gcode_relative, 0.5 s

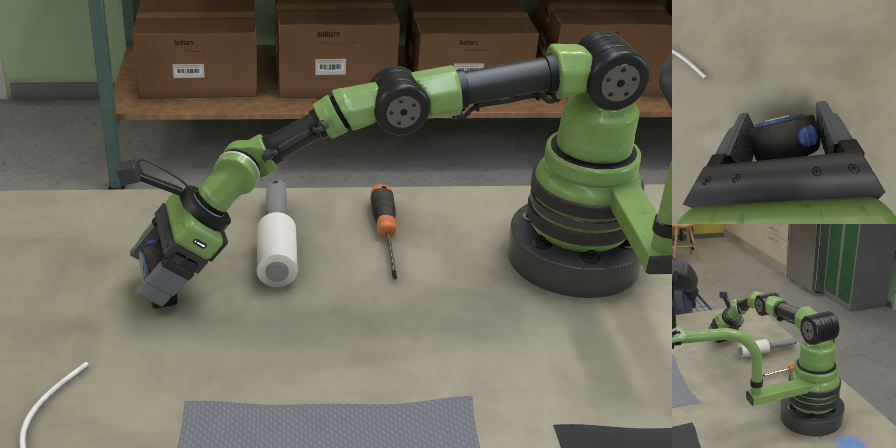R 557 69 38, 64 14 -76, 21 -98 0, 73. Camera 403 1077 756, -6 -84 -54, -100 6 2

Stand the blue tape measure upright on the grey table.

G91 G1 X-1.3 Y0.4 Z32.9 A0.0 B0.0 C0.0 S63.6
